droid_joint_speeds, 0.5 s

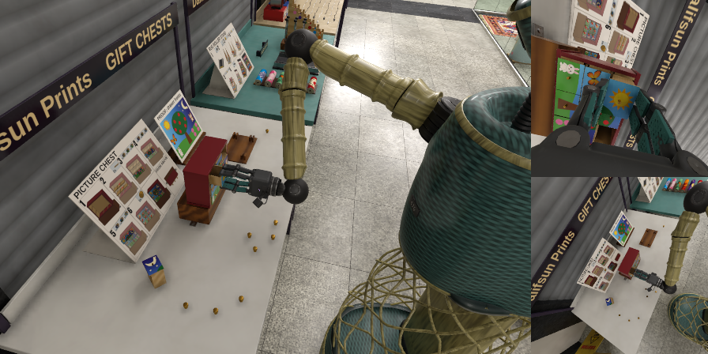R joints 105 39 35 130 -12 103 43, 712 -234 203, 97 -23 0, 0 0 100, 45. Torso joints 706. Base. Camera 621 647 987, -3 -75 -66, -100 0 5

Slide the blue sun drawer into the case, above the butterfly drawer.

[0.01, 0.00, 0.00, -0.05, 0.01, -0.05, 0.01, 0.68, 0.000, 0.000, 0.000, 0.000]
